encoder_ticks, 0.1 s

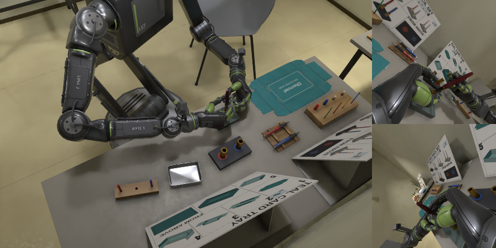R joints 45 53 -67 103 -5 13 154, 488 -60 874, -10 99 -5, 99 10 -2, 9, tips 15 33 124, 24 57 125, 6 58 125, -10 43 56, -22 42 51. L joints 14 17 -25 94 95 -33 19, 491 -19 818, -7 -100 0, -100 7 0, 30, tips 15 -24 124, 24 -70 126, 6 -69 125, -10 -40 66, -21 -39 59. Torso joints 306. Base. Camera 713 -633 1640, -31 45 -84, 80 60 3
2562,2650,1281,3218,1994,2198,3802,9,15,33,124,24,57,125,6,58,125,-10,43,56,-22,42,51,2209,2236,1766,3120,3131,1674,2260,30,15,-24,124,24,-70,126,6,-69,125,-10,-40,66,-21,-39,59,306,0,0,2048

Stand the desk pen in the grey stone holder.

2620,2663,1222,3230,1983,2172,3831,0,16,44,121,23,51,124,6,53,123,-10,43,56,-21,41,52,2196,2257,1784,3139,3134,1676,2271,31,15,-23,125,24,-70,126,6,-70,125,-10,-40,66,-21,-39,59,306,0,0,2048
